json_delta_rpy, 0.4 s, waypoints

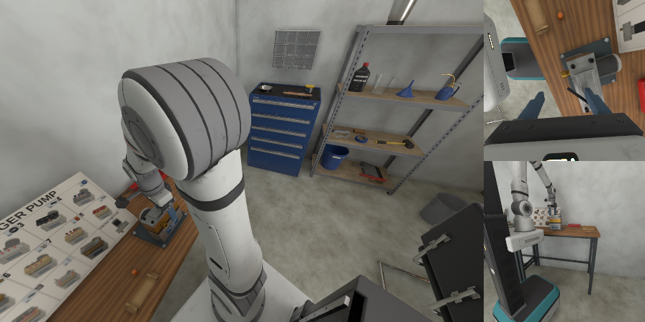R 407 2 973, 0 0 -100, 100 9 0, 80. Base. Head -51 40. Camera -23 84 1496, 48 -59 -64, -77 -63 0

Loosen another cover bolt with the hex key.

{"arm": {"position": {"x": 6.3, "y": -86.2, "z": -1.3}, "rotation": {"roll": 0.2, "pitch": 0.1, "yaw": -3.6}}, "base": {"forward": -0.1, "left": 0.0, "turn_left": 0.0}}
